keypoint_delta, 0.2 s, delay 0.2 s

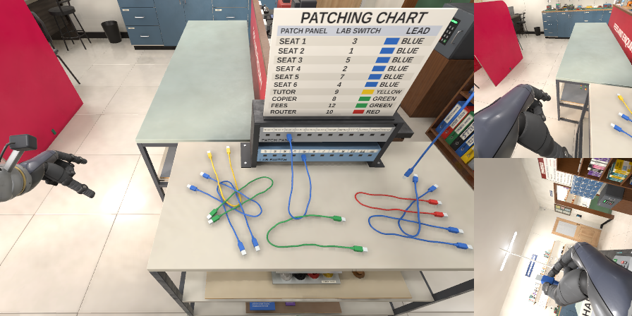R 473 17 425, -56 -44 70, 78 2 63, 2, tips 17 34 124, 16 58 125, 7 45 63, -10 43 56, -22 41 51. L -368 435 344, 45 85 28, 53 0 -85, 72, tips 15 12 123, 15 -106 124, 6 -44 74, -10 -40 66, -21 -39 60. Base. Head 0 47. Camera 1496, 0 73 68, 100 0 0

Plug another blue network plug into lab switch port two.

R500500500503500503496500497t500513496i502487495r500500500l501499501 L500500500t500500500i500500500m500500500r500500500l500500500 E499500
